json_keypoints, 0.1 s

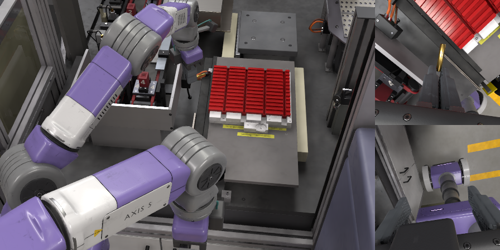R 360 50 332, 0 0 -100, 0 -100 0, 94. L 276 682 119, 7 4 -100, 55 -83 0, 7. Camera 414 -340 1061, -10 66 -74, 99 12 -2
{"right": {"points": [359.7, 49.9, 451.8, 359.7, 107.0, 331.8, 359.7, -7.0, 331.8]}, "left": {"points": [267.7, 677.3, 239.1, 283.0, 671.3, 119.5, 268.1, 693.6, 119.5]}}

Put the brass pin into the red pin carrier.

{"right": {"points": [359.9, 50.1, 451.7, 359.9, 107.1, 331.7, 359.9, -6.9, 331.7]}, "left": {"points": [305.9, 682.2, 222.2, 317.9, 674.3, 102.5, 309.9, 695.5, 102.5]}}
